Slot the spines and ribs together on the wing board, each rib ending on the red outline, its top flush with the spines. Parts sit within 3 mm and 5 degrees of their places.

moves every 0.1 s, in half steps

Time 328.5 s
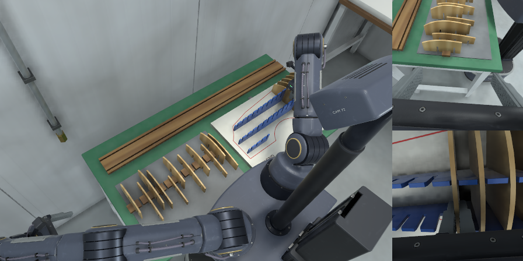C556 R633783492500600500580500560005e603667448 L419747319561564546560500420110e456681290

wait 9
R502500498500500500515
R502500498500500500511
hold
hold
R500498498
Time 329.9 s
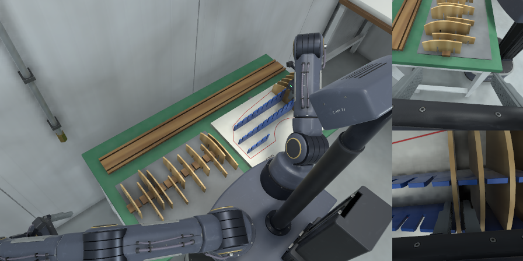C556 R634783492500600500580500560016e603667448 L419747319561564546560500420110e456681290

R500490498
R502478498
R500462498
R496448497
R482446486
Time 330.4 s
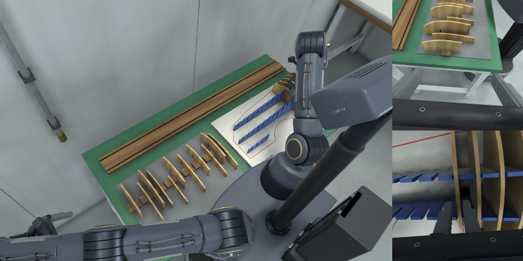C556 R633774492500600500580500560016e602662445 L419747319561564546560500420110e456681290

R464456474
R441476457
R423494445
R413502437e459468461
R413504437e457474461
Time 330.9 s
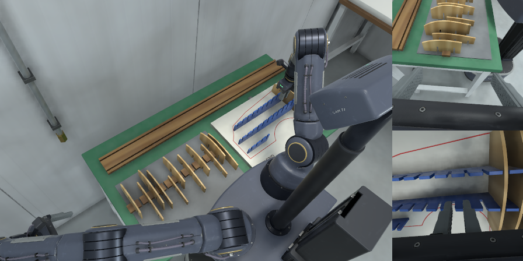C556 R614770479500600500580500560016e595651434 L419747319561564546560500420110e456681290

R415506436e461476461
R416506434e463480462
R419504436e463480462
R421500437500500502505e463482460
R420498434e460484455
